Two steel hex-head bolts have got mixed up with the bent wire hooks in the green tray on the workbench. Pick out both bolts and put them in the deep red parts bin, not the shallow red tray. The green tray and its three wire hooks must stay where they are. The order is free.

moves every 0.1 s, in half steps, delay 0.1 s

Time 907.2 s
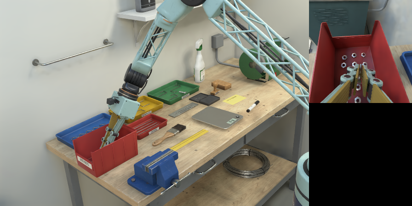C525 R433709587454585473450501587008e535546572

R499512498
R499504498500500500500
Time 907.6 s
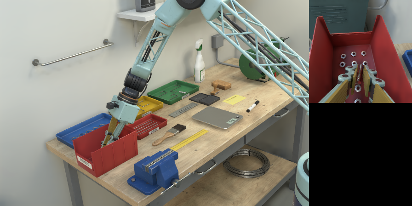C525 R433711587454585473450500587024e534547572

hold
hold
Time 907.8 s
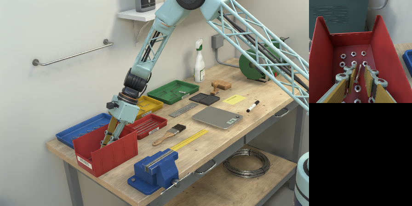C525 R433711587454585473450500587025e534546572

hold
R504482502
R507460505
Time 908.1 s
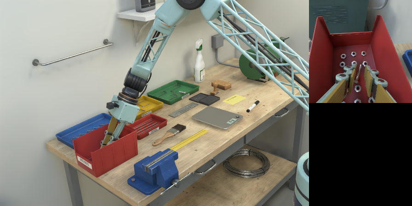C525 R433711587454585473450500587024e534546572

R512434505
R514422507
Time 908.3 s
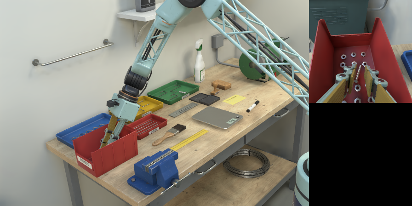C525 R434706588454585474450500587024e538542570

R516406510
R520394515499500498500
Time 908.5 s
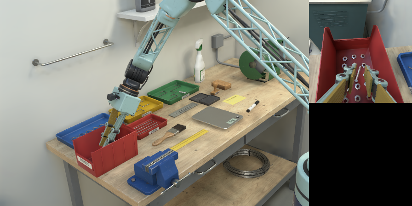C525 R435697588454585474451500587024e543536568

R528394524499502498500
R535406539499506498500
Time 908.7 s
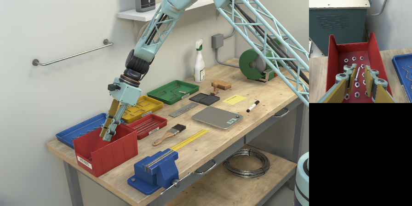C525 R437689589453585474451500587025e546533567

R544436562499512498500
R552468584497518497500
